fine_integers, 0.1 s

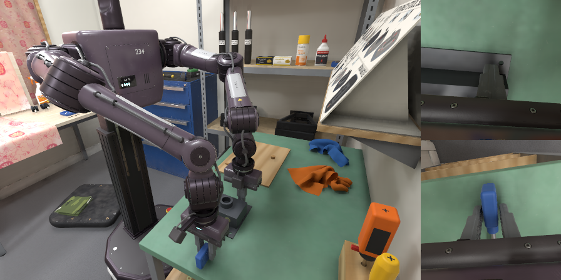R 599 -143 28, 0 0 -100, -98 -18 0, 25. L 562 70 34, 0 0 -100, 98 18 0, 0. Camera 873 -403 534, -61 66 -44, 74 67 -4
59905,-14275,2803,-24121,20079,58,2495,56182,7014,3447,-20053,-24169,39,0

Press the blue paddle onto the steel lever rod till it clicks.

59911,-14291,2804,-24113,20083,57,3231,56188,6991,3442,-20059,-24179,47,0
